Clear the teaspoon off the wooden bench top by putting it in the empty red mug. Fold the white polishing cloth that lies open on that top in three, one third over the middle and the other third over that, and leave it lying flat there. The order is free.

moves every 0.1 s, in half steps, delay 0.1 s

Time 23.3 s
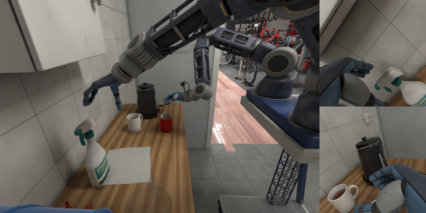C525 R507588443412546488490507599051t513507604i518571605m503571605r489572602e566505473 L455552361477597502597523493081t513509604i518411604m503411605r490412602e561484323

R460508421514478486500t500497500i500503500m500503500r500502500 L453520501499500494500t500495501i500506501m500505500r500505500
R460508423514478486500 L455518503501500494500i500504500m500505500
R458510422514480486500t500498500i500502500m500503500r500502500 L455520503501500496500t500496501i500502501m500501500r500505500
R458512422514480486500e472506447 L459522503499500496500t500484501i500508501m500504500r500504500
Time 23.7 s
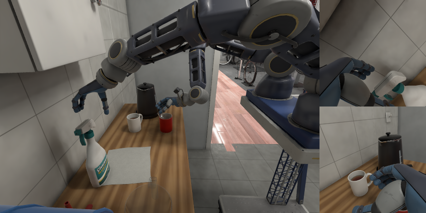C525 R498590425420557481475497597057t513504604i518574605m503574605r489574602e558505460 L445556362482598502598518493074t513504605i518418606m503416605r490417602e553495325

R460514425514478486500t500498500i500502500r500502500e475510451 L463524502499500496500t500497500i500504500m500505500r500505500
R460518433514478486500 L474528500i500501499m500505500
R463520439514478486500m500501500r500502500 L486532500t500503499i500499499m500505500r500504500
R469520452515478484500 L494532501t500500499i500502499m500505500r500503500
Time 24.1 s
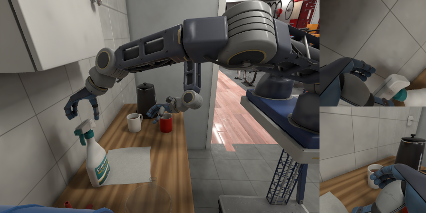C525 R489594409430567476459490591061t513503604i518576605m503576605r489576602e553506449 L438562362484599501598516492065t513498605i518422606m504421605r490423602e547506330

R475520464515478484500t500499500i500501500 L498532502m500505500r500504500
R478520472514478486500 L498534500t500497500i500504500m500504500r500503500
R478522474514478486500m501501500 L500532500t500496500i500506500m500505500r500505500
R478524474515478484500 L500518500t500496500m500504500
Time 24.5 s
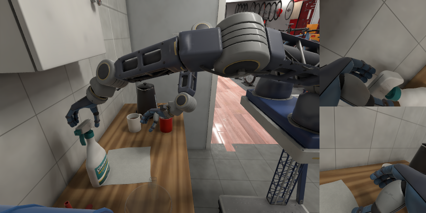C525 R483599401443577473443486581062t513502604i518577605m503577605r489578602e551507442 L437570362484599501598516493058t513496605i518425605m504427605r490427602e545511331

R478526476517478484500t500499500i500501500m500501500r500501500 L502506500t500496500i500505500m500505500r500505500
R478528476516478486500 Lt500496500i500504500m500504500
R478528476514478486500m500501500e491516480 Lt500496500i500505500m500505500r500505500
R477528478515478484500e491518480 L502500500t500496500i500505500m500504500
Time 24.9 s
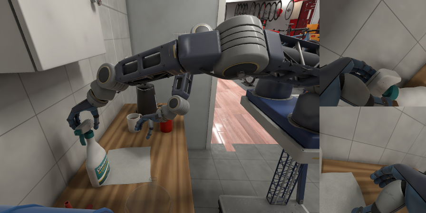C525 R478605396457586475429484568064t513501604i518578605m503577605r489578602e549509436 L437571362484599501598516493047t513491605i518432605m504432605r490432602e544512331

R476528476515478484500t500499500m500501500 Lt500496500i500505500m500505500r500505500
R478528476515478484500 Lt500496500i500504500m500504500
R478528476515478484500i500501500m500501500r500501500 Lt500496500i500505500m500505500r500505500
R475528478516478486500 Lt500495500i500504500
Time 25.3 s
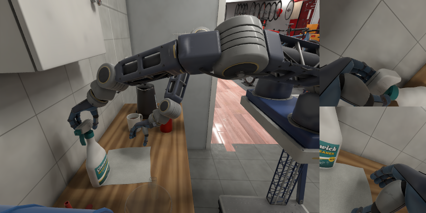C525 R473611391472594479416487553065t513500604i518578605m503578605r489578602e547512430 L436571362484599501598516493037t513487605i517438605m504438605r490437602e544512331

R478528476516478486500t500499500 Lt500495500i500505500m500505500r500505500
R478530476515478484500 Lt500495500i500504500
R476528476515478484500i500501500m500501500r500501500 Lt500495500i500505500m500505500r500505500
R478528474516476486500 Lt500495500i500505500m500505500r500505500
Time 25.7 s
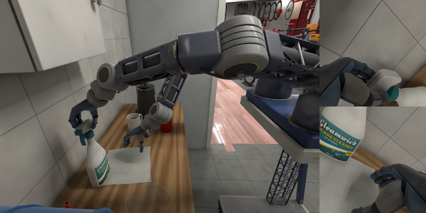C525 R468618386486598487407492537066t513500604i518579605m503579605r489579602e545517422 L436571362484599501598516492026t513481605i517443605m504443605r490443602e544512331

R478528474516476486500t500499500 Lt500495500i500505500m500505500r500505500
R478530476514478486500 Lt500496499i500502499m500501499r500506500
R480528476514480486500 Lt501483495i500508497m500504498r500503499
R488518486509486491500 Lt503470488i499515494m500507496r500505498
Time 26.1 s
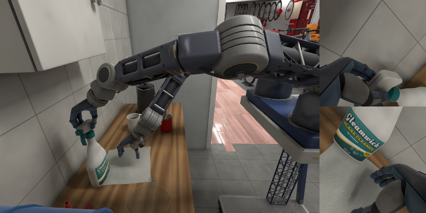C525 R463624380498600497402499520068t513499604i518579605m503580605r489580602e544526414 L436571362484599501598516492022t513480605i518446605m504446605r490447603e544512331

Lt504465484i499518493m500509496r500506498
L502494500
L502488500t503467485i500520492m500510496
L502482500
